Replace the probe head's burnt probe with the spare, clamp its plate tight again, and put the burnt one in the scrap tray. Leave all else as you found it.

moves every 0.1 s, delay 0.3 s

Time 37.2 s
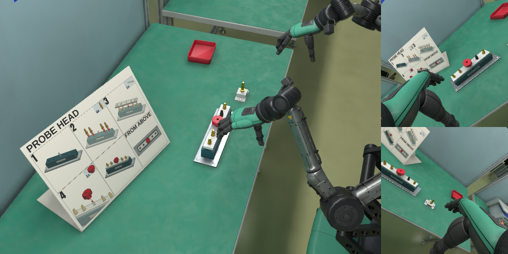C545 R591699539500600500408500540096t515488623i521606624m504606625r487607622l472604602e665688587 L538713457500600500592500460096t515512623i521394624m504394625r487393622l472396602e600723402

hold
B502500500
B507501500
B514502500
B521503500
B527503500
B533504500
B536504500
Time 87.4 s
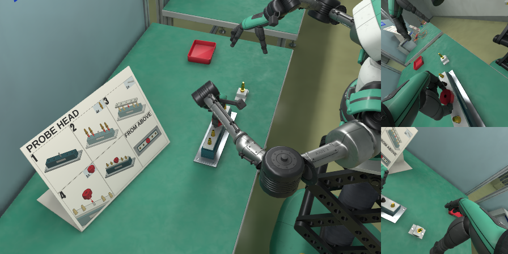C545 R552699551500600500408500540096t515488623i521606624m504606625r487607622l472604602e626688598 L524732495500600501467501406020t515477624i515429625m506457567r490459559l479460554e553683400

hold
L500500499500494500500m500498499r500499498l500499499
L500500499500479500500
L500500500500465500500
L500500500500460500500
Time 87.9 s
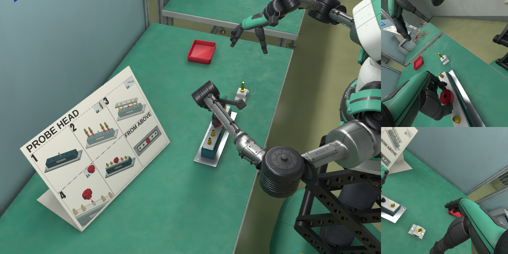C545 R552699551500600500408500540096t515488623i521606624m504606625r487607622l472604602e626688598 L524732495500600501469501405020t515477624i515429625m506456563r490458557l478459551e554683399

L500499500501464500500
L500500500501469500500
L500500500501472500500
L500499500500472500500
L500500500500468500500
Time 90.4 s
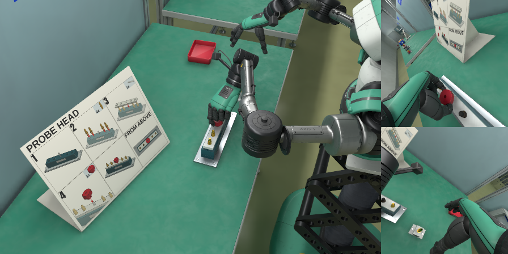C545 R552699551500600500408500540096t515488623i521606624m504606625r487607622l472604602e626688598 L524732495499600501557499582021t515478624i515429626m506455563r489457556l478458551e545678431

hold
hold
L500500500500500500500
L500499500
hold
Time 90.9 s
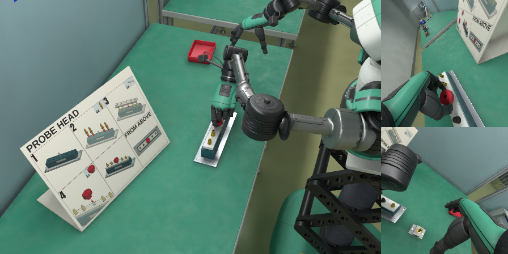C545 R552699551500600500408500540096t515488623i521606624m504606625r487607622l472604602e626688598 L524732495499600501533499594021t515478624i515429626m506455563r489457556l478458551e546673436

Le501494500
L500498500
hold
L500500500
hold
hold
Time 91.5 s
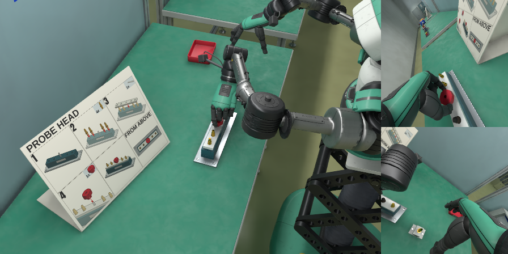C545 R552699551500600500408500540096t515488623i521606624m504606625r487607622l472604602e626688598 L524732495499600501533500594021t515478624i515429626m506455563r489457556l478458551e546672437

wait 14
Lt501493499i501507499
Lt500499500i500501500
Lt500501500i500499500
Lt500501500i500498500
Lt500502500i500498500
Lt500503500i500498500
Lt500504500i500497500
Lt500502500m500501505r500500503l500501501
Lm500502507r500501504l501502505
Lt501499500m500501507r501504505l500501504
Lm500500506r500502505l500501503
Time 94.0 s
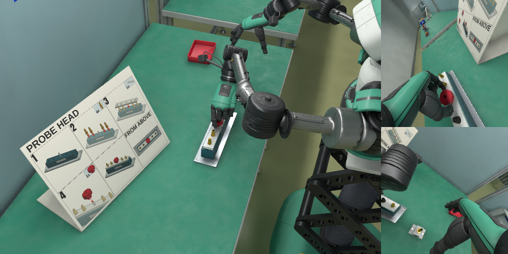C545 R552699551500600500408500540096t515488623i521606624m504606625r487607622l472604602e626688598 L523732495499600501533499594028t514483625i515425626m506455563r489457556l478459551e546672437

Lr500499504l500500502
Lr500499503
Lm500500501r500500502l501500502
hold
L500500500500502500500r500501501l500500502
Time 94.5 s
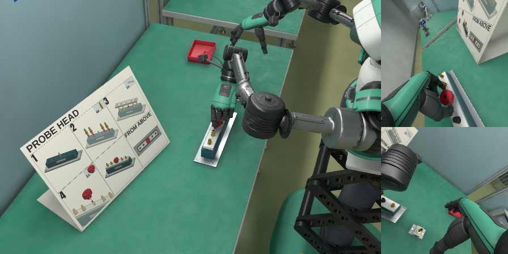C545 R552699551500600500408500540096t515488623i521606624m504606625r487607622l472604602e626688598 L523732495499600501533499594027t515482625i515424626m506457573r490459563l478461556e546672437

L500500500500512500500l500500502
L500500500500524500500r500500501
L501499499500531501500
L501499499500533501500
L501499499500534501500
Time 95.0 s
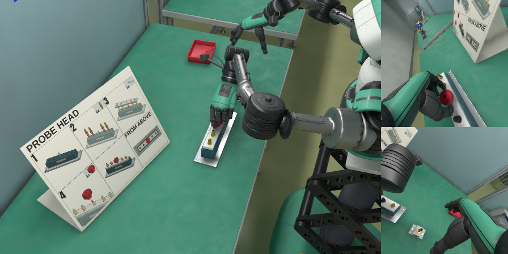C545 R552699551500600500408500540096t515488623i521606624m504606625r487607622l472604602e626688598 L523732495499600501542499591027t515482625i515424626m506457574r490460566l478461559e546672436

L500500500500534500500
L500500500500533500500
L500499500500533500500
L500499500500533501500
L500500500500533501500
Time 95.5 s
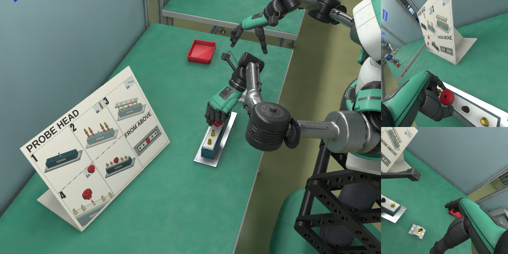C545 R552699551500600500408500540096t515488623i521606624m504606625r487607622l472604602e626688598 L523732495499600501585500553027t515482625i515424626m506457574r490460566l478461560e547670425

L500500500500533500500
L500500499500534500500
L500499499501534500500
L501500499501533500500
L501500500501533500500
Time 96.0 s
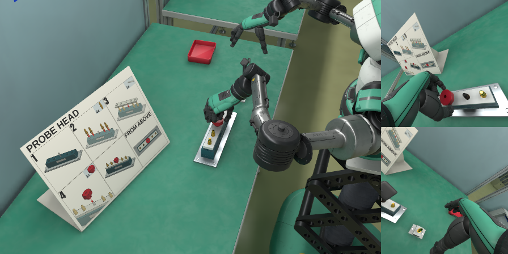C545 R552699551500600500408500540096t515488623i521606624m504606625r487607622l472604602e626688598 L523732495500600501600500498027t515482625i515424626m506457574r490460566l478461560e550671410

L500500500500533500500
L499499500500533500500
L499499499501533500500
L500500499501532500500
L500500499501531500500
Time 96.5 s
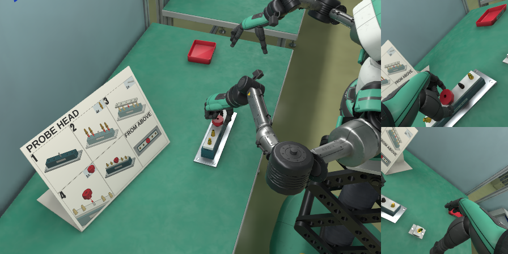C545 R552699551500600500408500540096t515488623i521606624m504606625r487607622l472604602e626688598 L524732495500600501582501443027t515482625i515424626m506457574r490460566l478461560e556674396

L500500500500530500500
L499500500500530500500
L500500500500530500500
L500500500500530500500
L500499500500531501500
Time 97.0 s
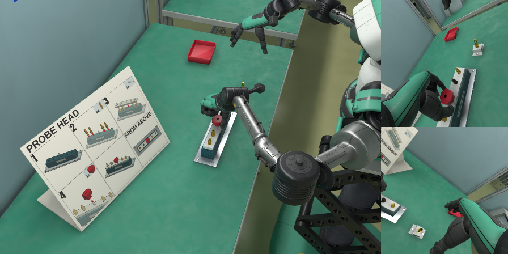C545 R552699551500600500408500540096t515488623i521606624m504606625r487607622l472604602e626688598 L523732495500600501536501407027t515482625i515424626m506457574r490460566l478461560e559677392

L500499501500533501500
L500500500500533500500
L500500500500530500500
L500500500500518500500
L501500500500507500500
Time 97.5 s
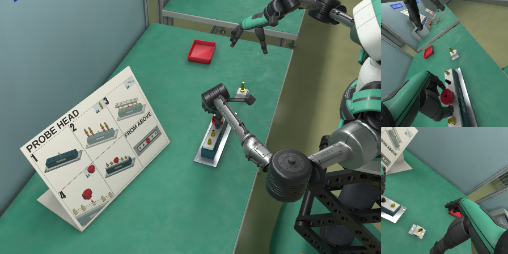C545 R552699551500600500408500540096t515488623i521606624m504606625r487607622l472604602e626688598 L523732495500600501488501401027t515482625i515424626m506457574r490460566l478461560e556680395

hold
hold
hold
hold
hold
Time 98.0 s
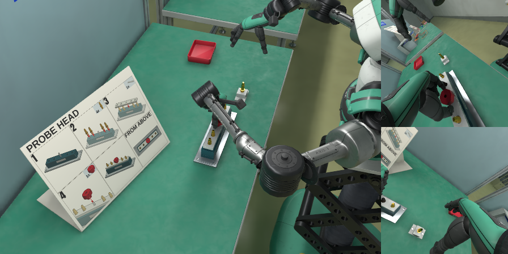C545 R552699551500600500408500540096t515488623i521606624m504606625r487607622l472604602e626688598 L524732495501600501467501406027t515482625i515424626m506457574r490460566l478461560e553682400

Lt500496500i500505500
Lt500495500i500507500
Lt500495500i500507500
Lt500495500i501502500
Lt500497499i501506499
Lt500493498i501510497m500500498r500500498l501500498
Lt501489497i502515496m500500497r500500497
Lm500500497r500500497l501500497
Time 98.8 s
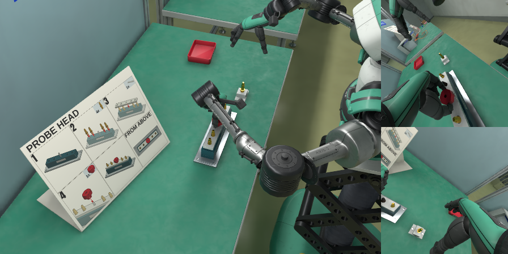C545 R552699551500600500408500540096t515488623i521606624m504606625r487607622l472604602e626688598 L523732495501600501467501405021t515478625i515428626m507457574r490460566l478461559e553682400

Li501513497m500500497r500500497
Lm500500497r500500497l501500498
Lm500500497r500500497l500500498
hold
Lm500500497r500499497l500500498
hold
Lm500500497r500499497l500499498
L500499500
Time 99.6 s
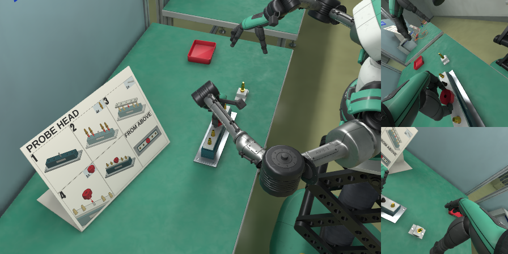C545 R552699551500600500408500540096t515488623i521606624m504606625r487607622l472604602e626688598 L524732495501600501467501405020t515478624i515429625m507456567r490460560l479460554e553682400

hold
Lm500499499r500499499l500499499
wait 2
L500499500500496500500r499499499
L500499499500482500500
L500499499500468500500
L500499499500461500500
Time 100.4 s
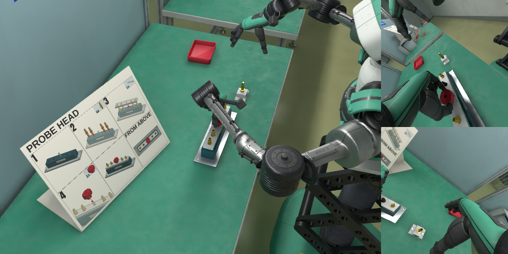C545 R552699551500600500408500540096t515488623i521606624m504606625r487607622l472604602e626688598 L524732495501600501468501405021t515478624i515429625m507455563r490458556l478459551e553682400

L500499500501463500500
L500499500501468500500
L500499500501471500500
L500499500500472500500
L501499500500470500500
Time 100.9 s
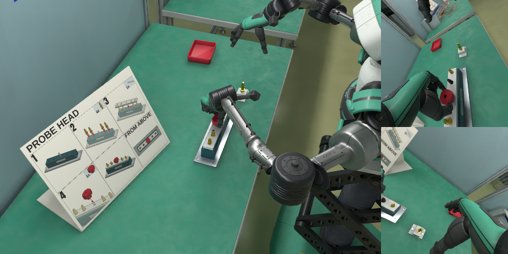C545 R552699551500600500408500540096t515488623i521606624m504606625r487607622l472604602e626688598 L523732495500600502525502403021t515478624i515430625m507455563r490457556l478459551e558680392

L500499500500465499500
L500499500500461499500
L500499500500460500500
L500499500500461500500
L500499500500463500500
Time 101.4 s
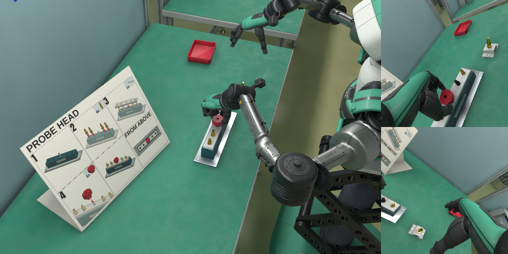C545 R552699551500600500408500540096t515488623i521606624m504606625r487607622l472604602e626688598 L523732495500600502568501426021t515478624i515430625m507455563r490457556l478459551e558679392

L500499500500464500500
L500499500500464500500
L500499500500463499500
L500499500499462499500
L501499500499463499500
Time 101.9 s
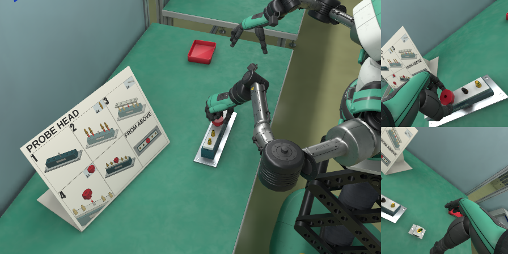C545 R552699551500600500408500540096t515488623i521606624m504606625r487607622l472604602e626688598 L523732495499600503599501488021t515479624i515430625m507455563r490457556l478459551e551678404

L501499500499467499500
L501499500500471499500
L501499501500473499500
L501499500500473500500
L501499500499473500500
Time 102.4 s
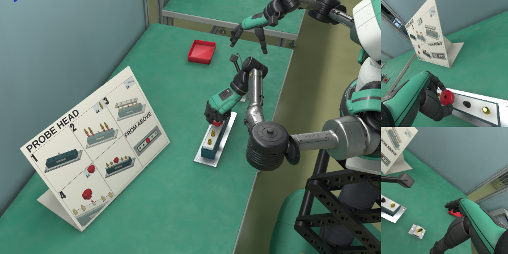C545 R552699551500600500408500540096t515488623i521606624m504606625r487607622l472604602e626688598 L523732495499600502591500541021t515479624i515430625m507455563r490457556l478459551e547679417

L501499500500471499500
L501499500500469499500
L501499500500468499500
L500499500500471499500
L500499500500482500500
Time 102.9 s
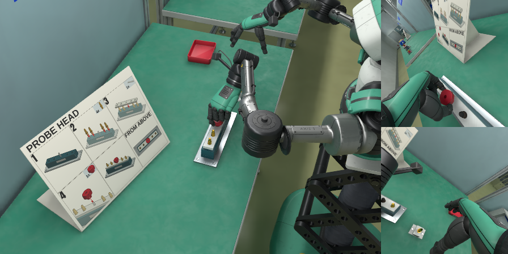C545 R552699551500600500408500540096t515488623i521606624m504606625r487607622l472604602e626688598 L523732494499600502561499579021t514479624i515430625m507455563r490457556l478459551e545680429

hold
Lt503487498i502511498
hold
hold
hold
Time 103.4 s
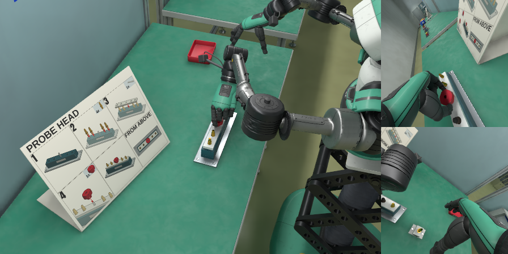C545 R552699551500600500408500540096t515488623i521606624m504606625r487607622l472604602e626688598 L524732494498600501533500594021t515479624i515430625m507455563r490457556l478459551e546673436

hold
Le501494501
L500498500
hold
L500500500
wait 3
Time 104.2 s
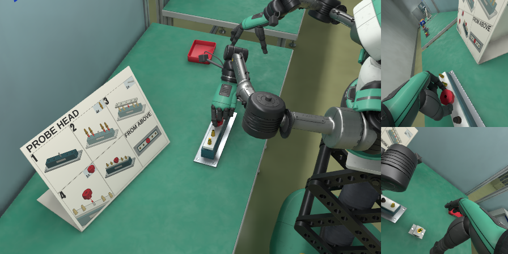C545 R552699551500600500408500540096t515488623i521606624m504606625r487607622l472604602e627688598 L524732494498600501533500594021t515478624i515430625m507455563r490457556l478459551e546672437

hold
hold
hold
hold
hold
Lt501488498i501513497
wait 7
Lt501493499i501507499
Lt500499500i500501500
Lt500501500i500499500
Lt500501500i500499500
Lt500502500i500498500
Lt500503500i500498500
Lt500503500i500497500
Lt500501500i500497500m500501504r500500503l500501502
Lt501500500m500500506r500501504l501502505
Li501499500m500500506r500502507l500501504
Lm500500506l500500502
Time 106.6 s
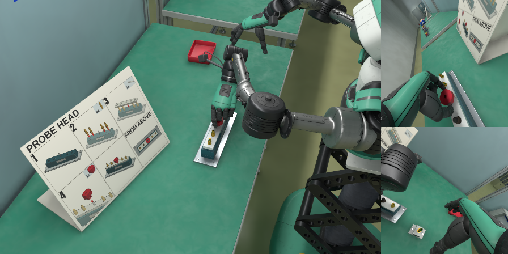C545 R552699551500600500408500540096t515488623i521606624m504606625r487607622l472604602e627688598 L524732494498600501533500594028t514483624i514425626m507456563r490457556l478459551e546672436

Lm500501505r500499503l500500502
Lr500500502
Lr500500502l501500502
Ll501500502
Lr500501501
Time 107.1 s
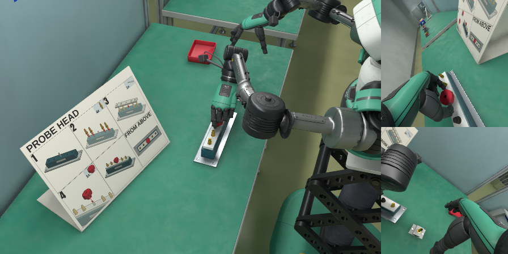C545 R552699551500600500408500540096t515488623i521606624m504606625r487607622l472604602e627688598 L524732494498600501533500594028t515483624i515424626m507457573r490459564l478460557e546672436

Lr500501501
Ll500501501e501494501
L500499500e502489502
Le502489502
hold
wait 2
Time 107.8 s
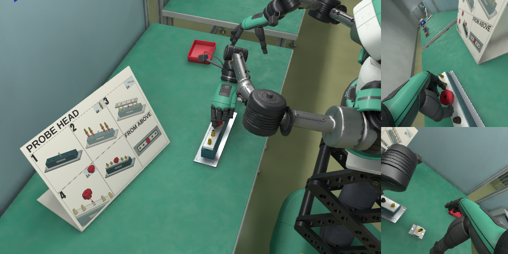C545 R552699551500600500408500540096t515488623i521606624m504606625r487607622l472604602e627688598 L523731495498600501533500594028t515483624i515424626m507457574r490460566l478461560e547668437

hold
L500500500500505500500
L500500500500517500500
L500500499500528500500
L501499499500533501500
L501499500500533501500
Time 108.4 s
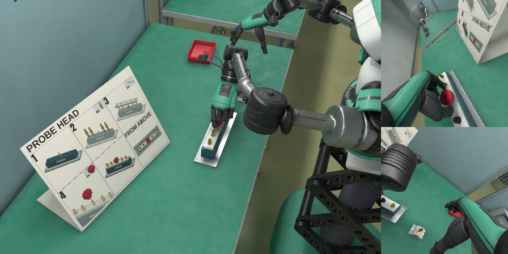C545 R552699551500600500408500540096t515488623i521606624m504606625r487607622l472604602e627688598 L523732495498600501535500594028t515483624i515424626m507457574r490460566l478461560e547668437

L501499500500533501500
L500500500500533500500
L500500500500534500500
L500500500500534500500
L501499500500533501500
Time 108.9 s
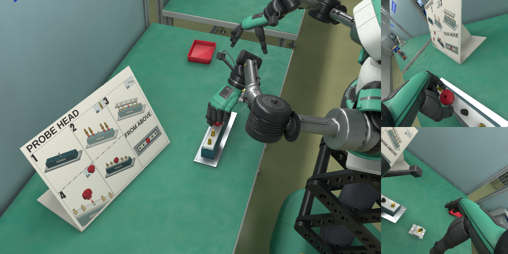C545 R552699551500600500408500540096t515488623i521606624m504606625r487607622l472604602e627688598 L523732495498600502577500563028t515483624i515424626m507457574r490460566l478461560e547666427

L501499500500533501500
L500500499501533500500
L500500499501533500500
L500500499500533500500
L500500500500534500500
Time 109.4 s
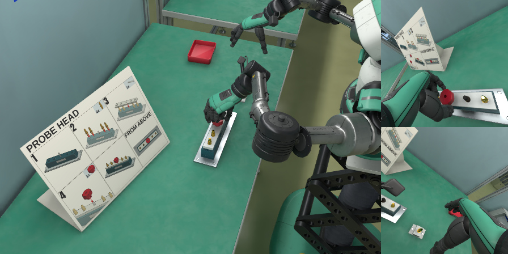C545 R552699551500600500408500540096t515488623i521606624m504606625r487607622l472604602e627688598 L524732495499600502600501504028t515483624i515424626m507457574r490460566l478461560e551668409

L500500500500534500500
L500500500501533500500
L500499499501533500500
L500500499501532500500
L499500499500531500500
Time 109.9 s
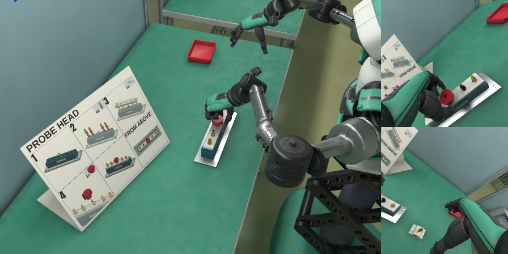C545 R552699551500600500408500540096t515488623i521606624m504606625r487607622l472604602e627688598 L524732495500600502588501453028t515483624i515424626m507457574r490460566l478461560e556671398

L499500500500530500500
L499499500500529500500
L500500500500529500500
L500500500500529500500
L500500500500530500500
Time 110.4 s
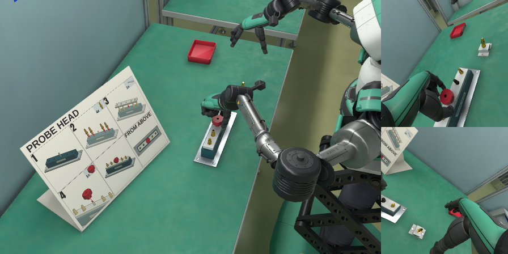C545 R552699551500600500408500540096t515488623i521606624m504606625r487607622l472604602e627688598 L524732495500600502551501414028t515483624i515424626m507457574r490460566l478461560e559674392

L500499500501531500500
L500500500501532500500
L500500500500533501500
L500500500500528501500
L501499501500516500500
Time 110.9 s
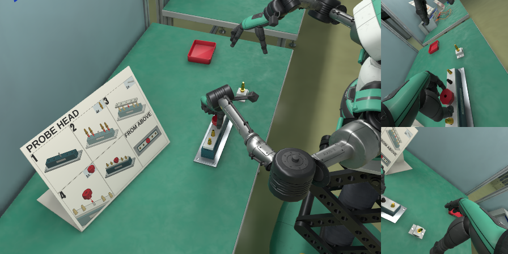C545 R552699551500600500408500540096t515488623i521606624m504606625r487607622l472604602e627688598 L523732494501600501503501400028t515483624i515424626m507457574r490460566l478461560e557677394

hold
hold
L500500499
hold
hold
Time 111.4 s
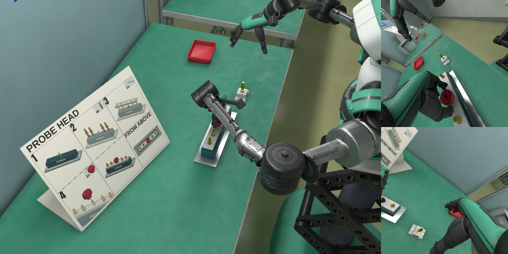C545 R552699551500600500408500540096t515488623i521606624m504606625r487607622l472604602e627688598 L524731495501600501467502406028t515483624i515424626m507457574r490460566l478461560e553680400

hold
Lt500495500i500505500
hold
Lt500495500i500506500
Lt500495500i500501500
Lt500497499i500504499
Lt501493498i501509498m500500498r500499498l501499498
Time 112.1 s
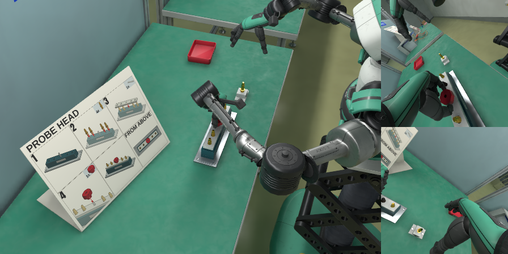C545 R552699551500600500408500540096t515488623i521606624m504606625r487607622l472604602e627688598 L524732495501600501467502406023t515479625i515427626m507457574r490460566l478461560e553680400

Lt501489497i501513497m500500497r500500497
Lt501489498m500500497r500500497l501499497
Lm500500497r500500497
Lm500500497r500500497l501500498
Lm500500497r500500497l500500498
hold
Lm500500497r500499497l500500498
hold
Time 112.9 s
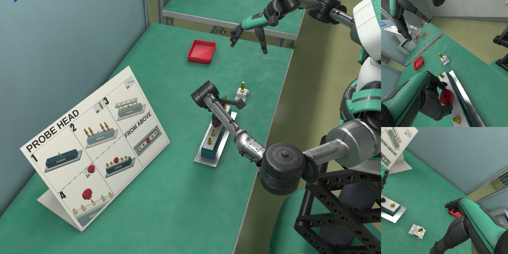C545 R552699551500600500408500540096t515488623i521606624m504606625r487607622l472604602e627688598 L524732495501600501467502406020t515478624i515429625m507457569r490460562l479460556e553680400

Lm500500497r500499497l500499498
hold
hold
L500500499500493500500m500499499r500499499l500499499
L500500499500478500500
L500499499500465500500
